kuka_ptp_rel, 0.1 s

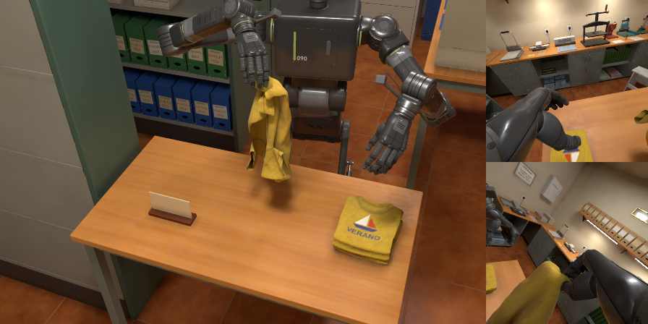R joints 102 43 -64 109 -111 72 -138, 503 -95 518, 37 19 -91, 81 41 42, 1, tips 16 38 125, 21 55 127, 4 53 128, -12 47 122, -28 49 110. L joints 57 35 -21 94 60 -88 39, 563 208 346, 0 -49 -87, -100 0 0, 70, tips 15 -8 125, 21 -91 126, 4 -95 125, -12 -97 122, -27 -98 106. Torso joints 360. Base. Camera 1717 157 1260, -75 -20 -64, -22 98 -5

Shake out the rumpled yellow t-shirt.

R: PTP_REL {A1 -0.33, A2 0.21, A3 0.60, A4 -1.22, A5 2.25, A6 -1.13, A7 -3.34}
R: GRIP(0.0)
L: PTP_REL {A1 -2.00, A2 -0.50, A3 1.71, A4 0.18, A5 1.48, A6 1.87, A7 0.60}
L: GRIP(82.7)
